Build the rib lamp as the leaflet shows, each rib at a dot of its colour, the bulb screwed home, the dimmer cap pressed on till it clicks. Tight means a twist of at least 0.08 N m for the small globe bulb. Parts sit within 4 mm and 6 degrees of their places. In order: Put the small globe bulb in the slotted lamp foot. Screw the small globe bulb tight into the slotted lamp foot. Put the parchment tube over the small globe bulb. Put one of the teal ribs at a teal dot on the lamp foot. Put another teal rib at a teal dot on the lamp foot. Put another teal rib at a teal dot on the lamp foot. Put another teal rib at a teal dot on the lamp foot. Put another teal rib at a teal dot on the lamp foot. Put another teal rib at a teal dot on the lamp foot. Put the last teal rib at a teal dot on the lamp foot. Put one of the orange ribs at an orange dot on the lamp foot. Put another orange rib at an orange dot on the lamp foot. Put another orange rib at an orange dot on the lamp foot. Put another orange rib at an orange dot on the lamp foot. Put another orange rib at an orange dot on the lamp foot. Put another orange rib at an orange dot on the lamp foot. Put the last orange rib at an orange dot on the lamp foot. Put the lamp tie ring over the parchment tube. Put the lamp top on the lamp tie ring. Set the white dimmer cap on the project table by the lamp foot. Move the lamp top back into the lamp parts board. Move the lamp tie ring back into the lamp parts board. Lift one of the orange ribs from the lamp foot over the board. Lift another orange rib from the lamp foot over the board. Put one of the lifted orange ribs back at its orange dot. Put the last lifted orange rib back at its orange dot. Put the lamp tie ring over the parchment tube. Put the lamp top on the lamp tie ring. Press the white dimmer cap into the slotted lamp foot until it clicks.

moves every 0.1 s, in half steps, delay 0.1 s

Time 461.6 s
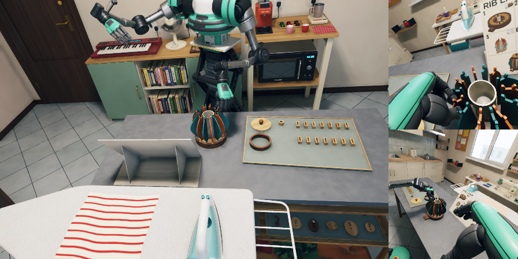C539 R394623609548588504541481411096t515488623i521606624m504606625r487607622l472604602e396631687 L509704530477597490468502595002t515466624i516441625m506456575r490460566l479461559e573677616

Li500505500
Lt500495500i501505500
Lt500495500i501505500
Lt500497499i500503499
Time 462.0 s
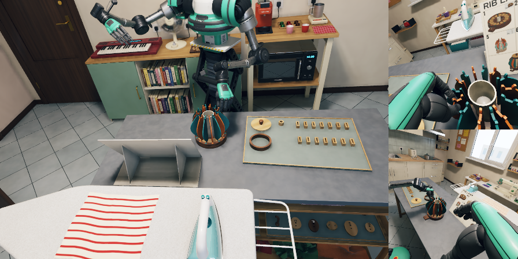C539 R394623609548588504541481411096t515488623i521606624m504606625r487607622l472604602e396631687 L509704530477597490468502595000t515461625i516444626m506456574r490460566l479461559e573677616

Lt501493497i501507497m500500498r500500498l500500499
Lt501489495i502511495m500500497r500500497l501500497
L500498500m500500497
L500490500t501489496i502511496m500500497r500500497l501499497
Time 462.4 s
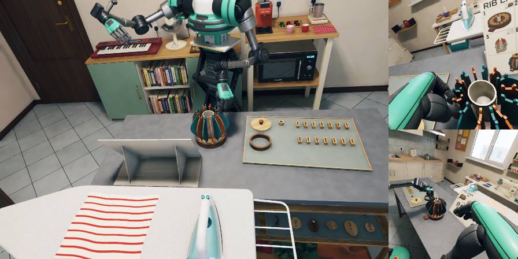C539 R394623609548588504541481411096t515488623i521606624m504606625r487607622l472604602e396631687 L509704530477597490468502595000t515460624i516446625m506456572r490460564l479461558e573677616

L500480500m500500497r500500497l501500498
L503470500m500500497l500500498
L509462503m500500497r500500497l500500498
L531464511e526490505
